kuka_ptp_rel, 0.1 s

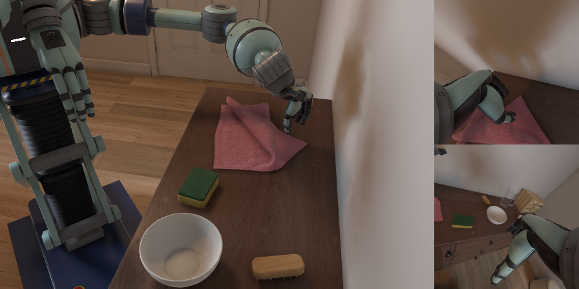R joints 110 13 -79 111 -104 102 -86, 451 46 1045, 0 0 -100, 100 0 0, 96, tips 15 -12 123, 21 106 124, 4 106 125, -13 107 122. L joints 87 54 -83 73 52 -112 113, 579 526 880, -2 2 -100, 21 -98 -3, 41, tips 15 -19 124, 21 -75 126, 4 -74 126, -13 -75 122. Torso joints 280. Camera 1125 -66 1418, -66 43 -61, 54 84 0

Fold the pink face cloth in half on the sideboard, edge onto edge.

R: PTP_REL {A1 0.02, A2 0.01, A3 0.02, A4 -0.08, A5 0.02, A6 0.00, A7 -0.08}
L: PTP_REL {A1 -0.40, A2 -0.73, A3 -0.03, A4 -1.37, A5 -0.28, A6 0.82, A7 -0.17}
L: GRIP(40.8)
